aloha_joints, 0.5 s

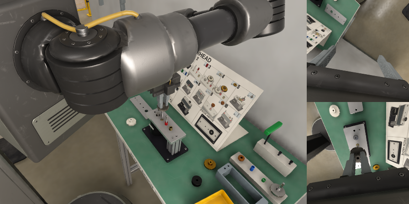R joints 93 27 -114 125 -70 -11 -60, 400 -188 1020, 0 0 -100, 92 -40 0, 14. L joints 117 18 -110 81 -83 27 150, 583 187 1257, 0 0 -100, 0 100 0, 110. Torso joints 899. Base. Camera -92 -473 1554, 61 41 -68, 55 -83 0
[2.047, 0.318, -1.921, 1.421, -1.454, 0.473, 2.622, 1.00, 1.622, 0.464, -1.989, 2.188, -1.218, -0.190, -1.049, 0.13, 0.899, 0.000, 0.000, 0.000]

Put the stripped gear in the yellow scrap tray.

[2.049, 0.319, -1.920, 1.423, -1.456, 0.474, 2.622, 1.00, 1.665, 0.665, -2.055, 2.373, -1.214, -0.247, -1.085, 0.00, 0.898, 0.000, 0.000, 0.000]
